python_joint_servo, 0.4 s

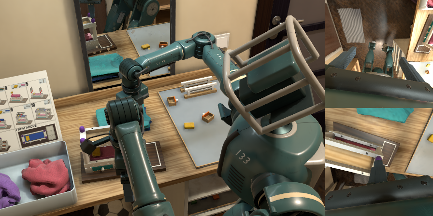R joints 96 76 -93 109 -88 92 85, 406 -378 212, 0 0 -100, -79 -61 0, 0. L joints 111 26 -73 93 -68 115 -106, 405 95 435, 0 0 -100, 0 -100 0, 110. Torso joints 406. Base. Camera 349 737 1205, -3 -76 -65, -100 6 -1
right.servo_j([1.677, 1.328, -1.631, 1.906, -1.536, 1.599, 1.492])
right.gripper.move(0.000)
left.servo_j([1.941, 0.460, -1.266, 1.617, -1.182, 2.001, -1.845])
left.gripper.move(0.110)
torso.move(0.406)
base.move(0.000, 0.000, 0.000)

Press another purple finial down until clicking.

right.servo_j([1.646, 1.327, -1.644, 1.901, -1.552, 1.565, 1.488])
left.servo_j([1.941, 0.456, -1.268, 1.612, -1.184, 2.001, -1.847])
